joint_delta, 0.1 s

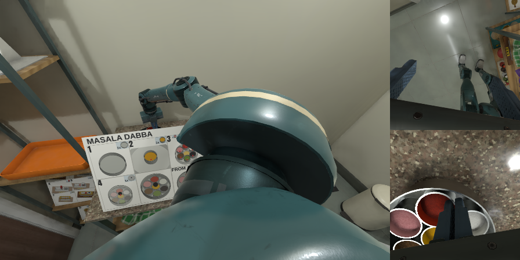R joints 74 50 -102 40 -78 66 -152, 523 -531 894, 1 -1 -100, -64 -77 0, 3. L joints -26 133 34 94 128 -87 26, 439 330 1263, 0 0 -100, 0 -100 0, 110. Torso joints 507. Base. Head -66 43. Camera 63 -76 1440, 30 -67 -68, -91 -41 0

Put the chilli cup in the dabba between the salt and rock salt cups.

R492494502490503495495497 B500500500 E501500
